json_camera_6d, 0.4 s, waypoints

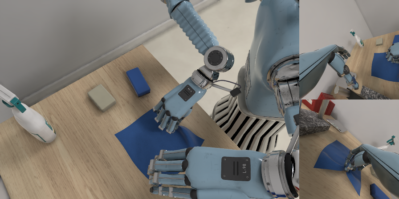R 78 78 800, 2 48 87, -79 55 -28, 0, tips 16 75 127, 24 89 126, 7 89 127, -11 90 122, -28 93 106. L 82 142 484, 2 49 87, 99 13 -10, 108, tips 16 -23 126, 25 -155 127, 7 -155 127, -11 -156 122, -28 -156 103. Camera 778, -2 -49 -87
{"right": {"position": [0.078, 0.078, 0.800], "rotation": [0.617, 0.682, -0.392, -0.787, 0.548, -0.285], "gripper": 0.000, "thumb": [0.016, 0.075, 0.127], "index": [0.024, 0.089, 0.126], "middle": [0.007, 0.089, 0.127], "ring": [-0.011, 0.090, 0.122], "little": [-0.028, 0.093, 0.106]}, "left": {"position": [0.082, 0.142, 0.484], "rotation": [0.162, -0.863, 0.478, 0.986, 0.130, -0.100], "gripper": 0.108, "thumb": [0.016, -0.023, 0.126], "index": [0.025, -0.155, 0.127], "middle": [0.007, -0.155, 0.127], "ring": [-0.011, -0.156, 0.122], "little": [-0.028, -0.156, 0.103]}}

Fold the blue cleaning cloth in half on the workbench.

{"right": {"position": [0.051, 0.082, 0.764], "rotation": [0.617, 0.682, -0.392, -0.787, 0.547, -0.287], "gripper": 0.001, "thumb": [0.016, 0.083, 0.125], "index": [0.024, 0.086, 0.126], "middle": [0.007, 0.088, 0.127], "ring": [-0.011, 0.090, 0.122], "little": [-0.028, 0.093, 0.106]}, "left": {"position": [0.081, 0.142, 0.485], "rotation": [0.162, -0.863, 0.478, 0.986, 0.130, -0.100], "gripper": 0.108, "thumb": [0.016, -0.023, 0.126], "index": [0.025, -0.155, 0.127], "middle": [0.007, -0.155, 0.127], "ring": [-0.011, -0.156, 0.122], "little": [-0.028, -0.156, 0.103]}}
